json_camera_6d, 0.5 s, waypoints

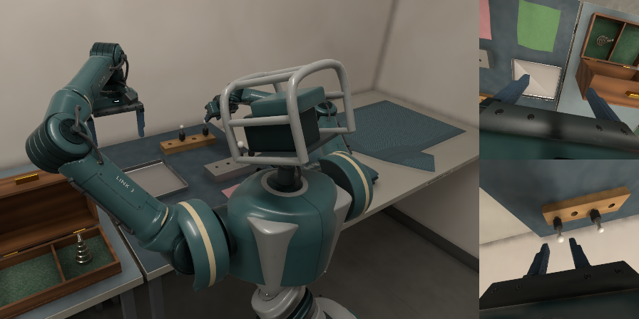R -105 -162 1412, -41 29 86, -84 24 -49, 39. L -316 -60 946, -5 86 51, -84 24 -49, 110. Base. Camera 718, 5 -86 -51
{"right": {"position": [-0.105, -0.162, 1.412], "rotation": [0.347, 0.926, -0.148, -0.841, 0.237, -0.486], "gripper": 0.039}, "left": {"position": [-0.316, -0.060, 0.946], "rotation": [0.539, 0.452, -0.711, -0.841, 0.240, -0.485], "gripper": 0.110}, "base": [0.000, 0.000, 0.000]}

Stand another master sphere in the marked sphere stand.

{"right": {"position": [-0.139, -0.119, 1.490], "rotation": [0.346, 0.927, -0.142, -0.841, 0.239, -0.486], "gripper": 0.039}, "left": {"position": [-0.316, -0.060, 0.946], "rotation": [0.539, 0.452, -0.711, -0.841, 0.240, -0.485], "gripper": 0.110}, "base": [0.000, 0.000, 0.000]}
